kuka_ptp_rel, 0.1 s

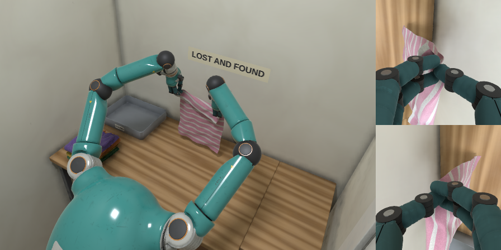R joints 150 48 -82 71 94 -87 -130, 647 -49 1111, 51 6 -86, -86 -9 -51, 0, tips 0 -1 141, 12 -1 142, -12 7 146. L joints 155 62 -84 77 -86 96 53, 625 174 1154, 51 6 -86, 86 10 51, 0, tips 0 3 142, 12 -6 144, -12 -6 145. Torso joints 330. Base. Camera -332 -502 1885, 65 42 -63, 57 -82 4

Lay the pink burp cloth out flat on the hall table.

R: PTP_REL {A1 0.35, A2 0.67, A3 -1.87, A4 0.35, A5 0.75, A6 0.23, A7 0.38}
L: PTP_REL {A1 -0.88, A2 -0.69, A3 0.23, A4 -0.39, A5 0.52, A6 -0.82, A7 -1.02}
